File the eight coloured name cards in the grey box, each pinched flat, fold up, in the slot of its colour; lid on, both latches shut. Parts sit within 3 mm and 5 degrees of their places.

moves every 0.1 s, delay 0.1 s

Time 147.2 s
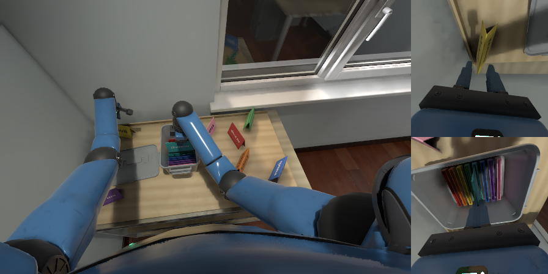C557 R470674356483599498511500401001e525634293 L382675393473594519474512404034e423615306

R500510499 L500500499
R499507500 L500507500500501500500
R499508500 L499514500
R499510500500499500500 L500518500500501500500
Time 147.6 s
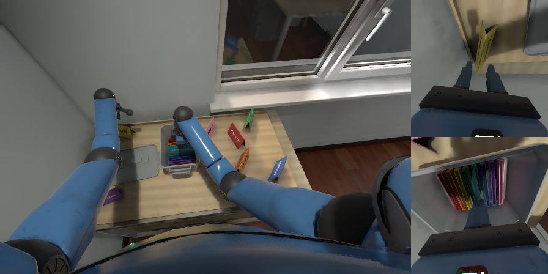C557 R470679356483599498511500401001e525634293 L381677393473594519473512404034e423615306

R500512499500497500500 L501519499500501500500
R501512500500496500500 L502517499500501500500
R501510500500497500514 L501512499500501500466
R501505500500498500508 L500506499
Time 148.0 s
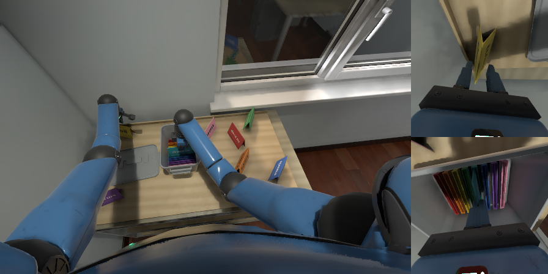C557 R470684356484599497515499401001e525634293 L382685393473594519472511405034e423613307

R500501500
hold
hold
hold
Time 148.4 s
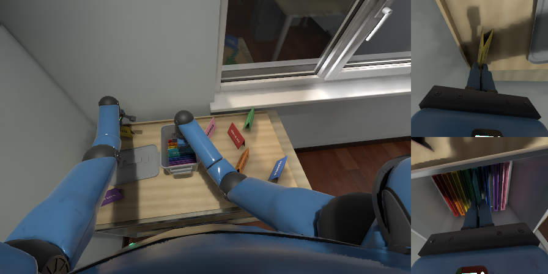C557 R470686357484599497517499401009e525634293 L382686393473594520471511405002e422613307

R500497500 L500498500
R500487500 L500487500
R503474501500501500500 L500473500
R512465504500506499500 L499460500
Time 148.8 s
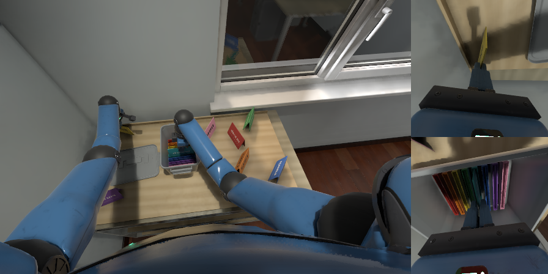C557 R470684356484599497517499401009e525634293 L382684393473594520471511405001e423614307

R524464509499511498525 L499451500
R538476513497518497500 L501447500500501500500
R549491516497523497500 L504448500499503500500
R554499517497525496500 L514454497497512499500
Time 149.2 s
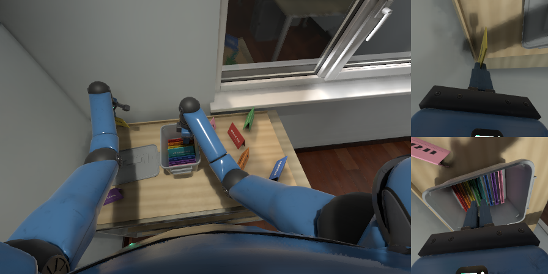C557 R480670360485599498500498400009e528634296 L382664393473594520471512405001e423615306

R553500518497525496500 L525462494495522499500
R551501517497526496500 L532476491493528500500
R550502516498526496500 L536488490493531500500
R549502516499525496500 L537497488494532499500
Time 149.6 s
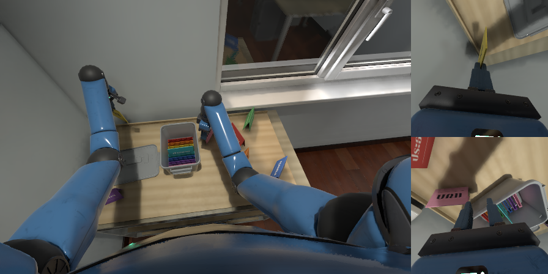C557 R503670368490599498461494408034e536635297 L391648390480596521445506417001e425616306

R549501517499525496500 L537501487495533499500
R550502518499526496500 L537501487496533499500
R549504518499525496500 L538500487496533499500
R546505518500523496500 L536500487497533500500
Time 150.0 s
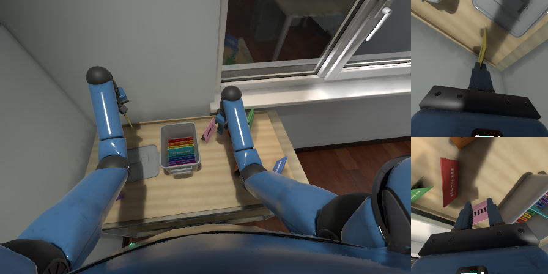C557 R525671375495600499429495430034e543634301 L407647385491597521412502453001e430622302

R541506517501521497500 L535500487499533500500
R530507512501515498500 L535500487502532500500
R518507507500509498500 L534501487504532500500
R508506502 L534501487505532500500
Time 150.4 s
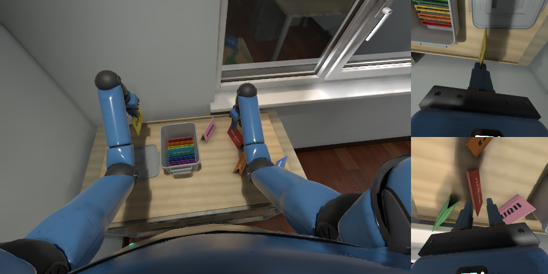C557 R543674382498600500411499455034e549632304 L423647379501597523400501501001e435627297

R502504499 L534501487506531501500
R500503499501500500500 L534502486507531501500
R500501499 L534501485507532501500
R500500499500500500500 L535499486506532501500
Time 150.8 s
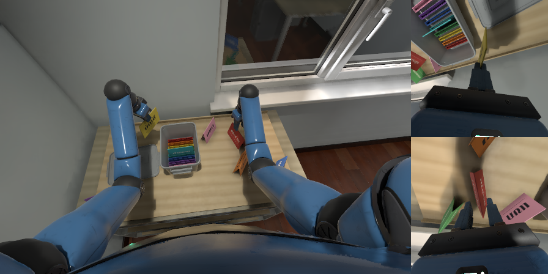C557 R545676383500600500409500458034e550632305 L438647373512595529412497547001e439633289

R500499500 L535498488506531502500
L536500489506531502500
L536501490506532501500
L534503491505530501500
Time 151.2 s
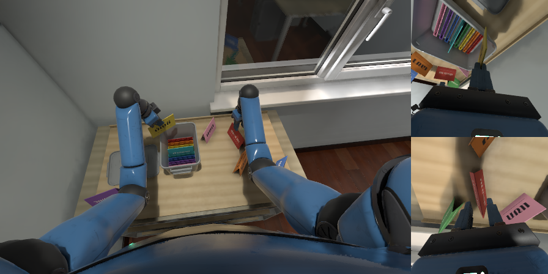C557 R545676383500600500409500458034e550632305 L454647368524593529444488582001e443636284

L532506492503527501500
L523509495501520500500
L513510499500511500500
L506508501499505500500
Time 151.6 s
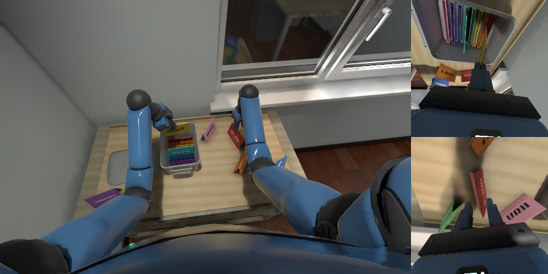C557 R545676383500600500409500458034e550632305 L467650365533592522481483597001e446637283

L502505501
hold
L499500500501500500500
hold
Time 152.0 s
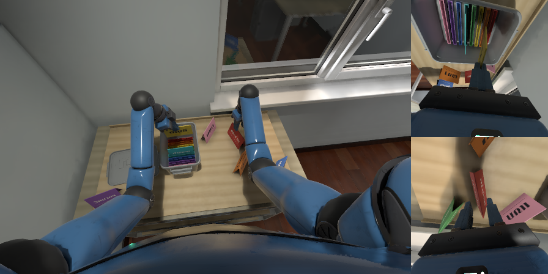C557 R545676383500600500409500458034e550632305 L468652365534592520486484598001e447637283

hold
hold
L499509502496500501500
L498519504492500501500
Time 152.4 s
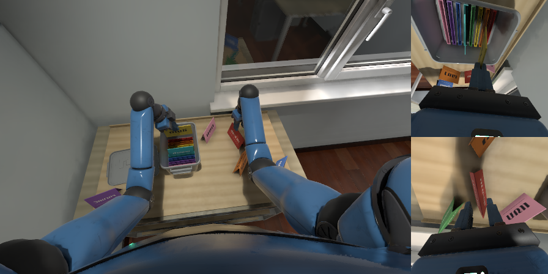C557 R545676383500600500409500458034e550632305 L468653365534592520486484598001e447637283

L497529505490500501500
L497536505490500501500
L498537504493500501500
L499535501497500501500
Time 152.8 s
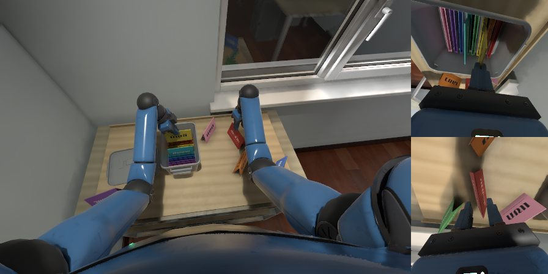C557 R545676383500600500409500458034e550632304 L467667367532594506486498599001e447635287

L500527499
L501519499
L501512500
R500501500 L500509500
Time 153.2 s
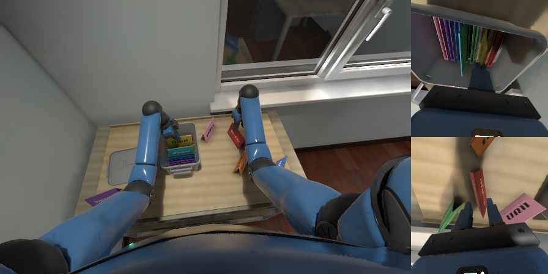C557 R545676383500600500409500458034e550632305 L467678367532595504486500599001e447635286

R500508500 L499507501
R500515499 L499507501
R500520498 L500509500500502500500
R501522498 L500511499500503500500
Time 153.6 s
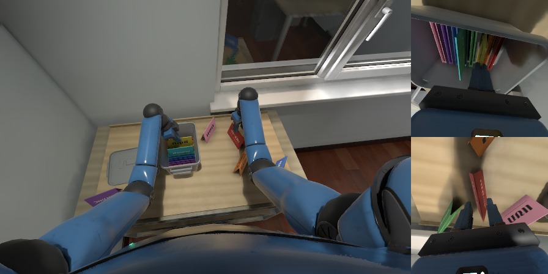C557 R545681382500600500409500458034e550632304 L467682368532595505487500599001e447635286

R501518499 L500511499500503500500
R500512500500500500466 L500510499500503500514
R499506500 L500506499500503500508
L500504499
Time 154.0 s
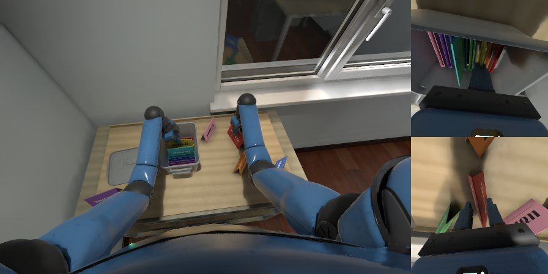C557 R545688382500600500409499458034e550633303 L467685368532595503491500600001e447635286

hold
hold
hold
R501502499
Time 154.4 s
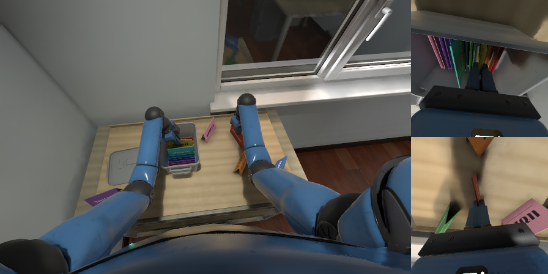C557 R545687382500600500409500458001e550633303 L467687367532595503492500600009e447635286

hold
R500499499 L500497501
R499486500 L500486501
R497469501501499500500 L499473500499498500500
R493458499503496500500 L492465494497491502500
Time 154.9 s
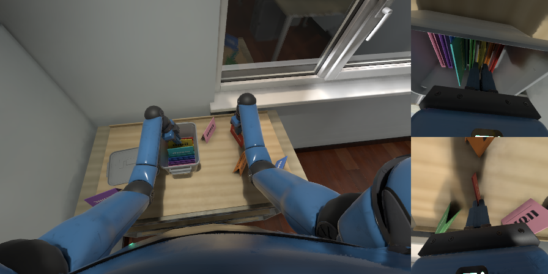C557 R545685382500600500409499458001e550633303 L467684367532595503492500600009e447635286

R488455495506493500500 L484464486495483503525
R479456493510490501500 L478476480495475504500
R471459491512487501500 L475491477496470504500
R462466492512483500500 L475499476497468504500
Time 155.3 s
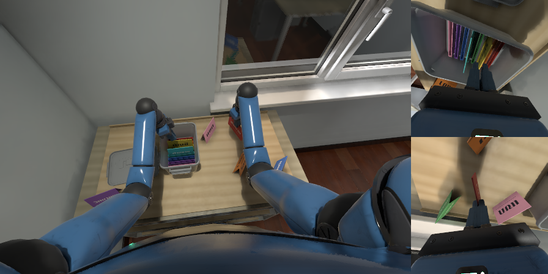C557 R539666381499600509414503450001e548634300 L461670363527596505468504595009e445637283

R456475494509479499500 L475501477497467504500
R453485495505477499500 L475501478498467504500
R453493496502477498500 L475500479499468504500
R451498498500476497500 L475499479500468503500
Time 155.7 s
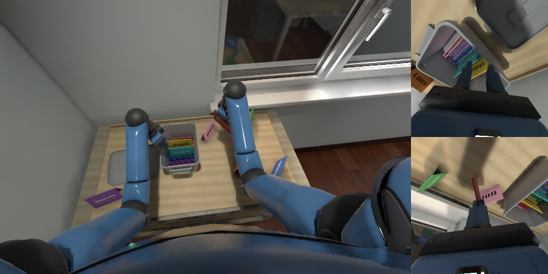C557 R521655378494597522433513427001e542636297 L450670353517598513426504567034e444642272

R448499500497476497500 L474499479500468503500
R448500502495477496500 L474500479499468503500
R449499503494478495500 L474501479498468503500
R451498503494478495500 L474500479500468503500
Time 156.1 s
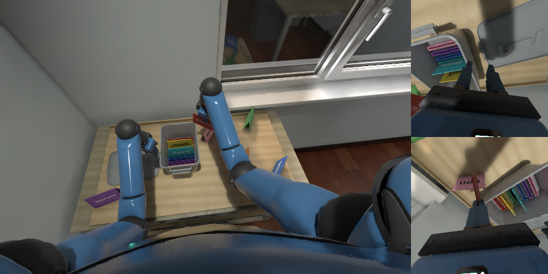C557 R499654378493598516464512408001e531631303 L438670343505598518403500524034e443645261

R452498502493478495500 L474499477501468504500
R453498500493480496500 L475499477501468504500
R456498500494482496500 L475500478501468504500
R467499500496486498500 L474501477502468504500
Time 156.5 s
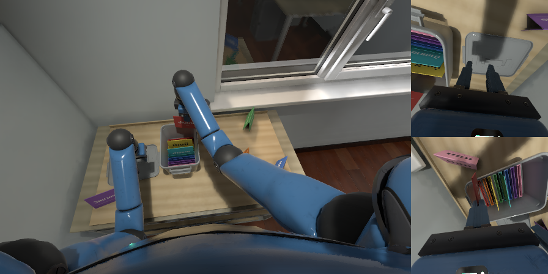C557 R477654379498600503496503400001e518618311 L427670334491598517403495475034e444647252

R479499500499491500500 L473502477503468504500
R489499500500495500500 L473501478503468504500
R494498500500497500500 L474500479503468504500
R498499500 L475501479503468505500
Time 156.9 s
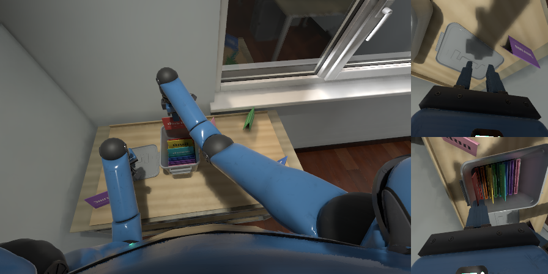C557 R467654379500600499512499401001e511610315 L415670324478597514427493432034e444648246

L475501480504468505500
L474500479504468505500
L473500477504468506500
L474502478504468506500
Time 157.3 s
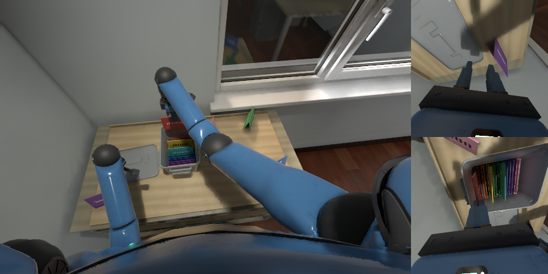C557 R466654379500600499513499401001e510609315 L403671315466594505469494405034e445648242

L475503479504469505500
L475504479503470505500
L477505480502473504500
L484505485500480502500
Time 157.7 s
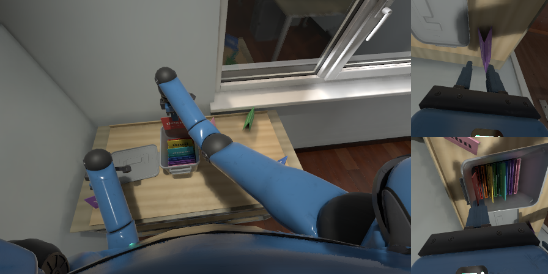C557 R466654379500600499513499401001e510609315 L392672305460591492517499401034e445648241

L490505491499488500500
L495504495500494500500
L499503497500497501500
hold
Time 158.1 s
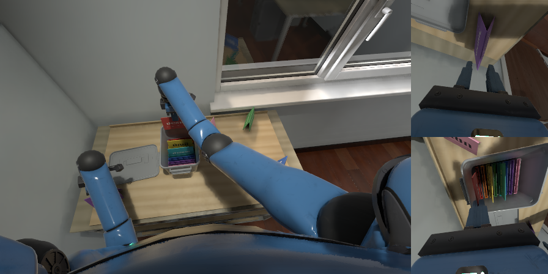C557 R466654379500600499513499401001e510609315 L387674300461591484538500407034e444648243

L500500500
L500500500
hold
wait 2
R501509500
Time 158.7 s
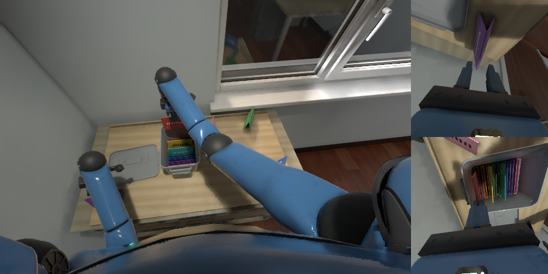C557 R466654379500600499513499401001e510609315 L387675300460590483539500408034e444648242

R503519500
R504529499501501500500
R504535499
R502537500500501500500
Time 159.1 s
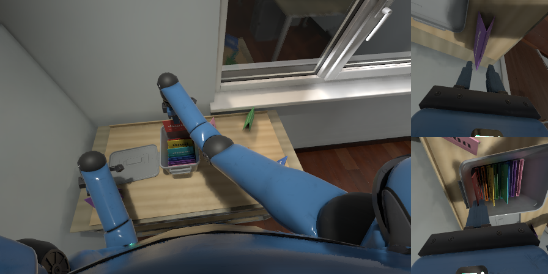C557 R467661379500600500512500401001e511611314 L387675300460590483539500408034e444648243

R501535501
R500526500
R500517500
R500511500
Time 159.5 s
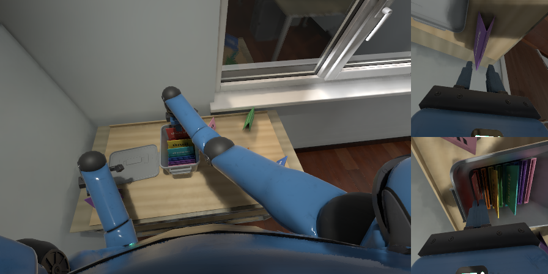C557 R468676379500600499511499401001e512612313 L387675300460590483539500408034e444648242

R500508500 L500501500
R500507500 L500508500
R499507500 L501515501
R500509499500502500500 L501519501
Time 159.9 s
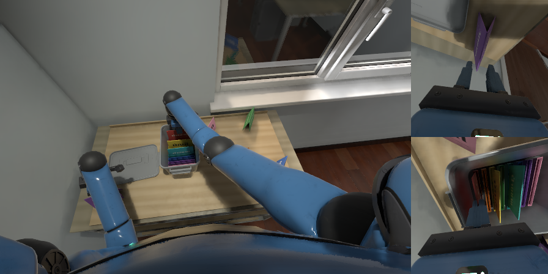C557 R467681379500600500511500401001e512611314 L386676300460590483539500408034e444648242

R500511499500503501500 L501520501500501500500
R500511499500504501500 L501517501
R500509499500503500514 L501512501501500500466
R500505500500502500508 L500506500
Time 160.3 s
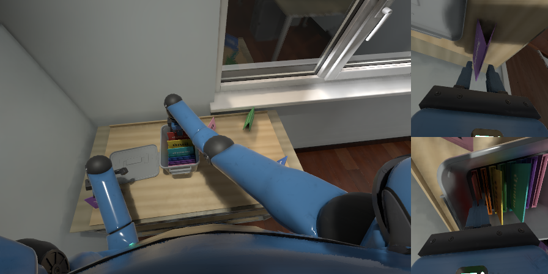C557 R467685379499600500508500400001e511611314 L387685301460590483538500407034e445648240

hold
hold
L500500500
hold
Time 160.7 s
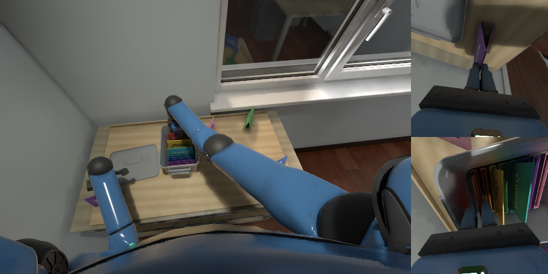C557 R467687379499600500506500400015e511610315 L387686301460590484538500408002e445648240

R500498500 L500499499
R500487501 L502487498501501501500
R502473502500501500500 L503472498504501504500
R512463504501506500500 L504459497506502506500
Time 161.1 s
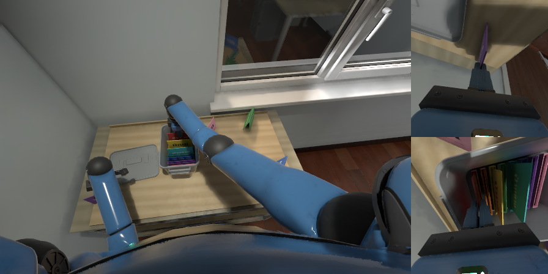C557 R467684379499600500506500400009e512611314 L387684300460590485538501407001e446648239

R524462507501513499525 L506451495507502507500
R537475511502521499500 L507448494508503507500
R546490515502527499500 L508449497508507507500
R551498517502530500500 L514459506505516505500
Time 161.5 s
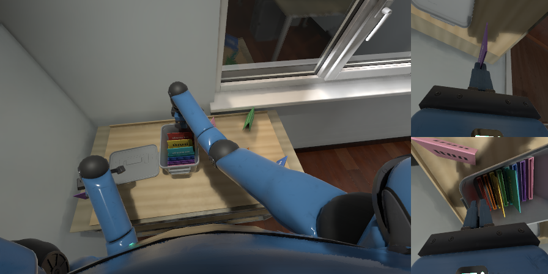C557 R477670383500600502487502401009e517616313 L389663299451587496533515407001e448648236

R553499518502531500500 L520470516501526502500
R554501518503531500500 L522482523497531500500
R553501519503530500500 L522491526494532499500
R553501518503530501500 L522495526494532499500
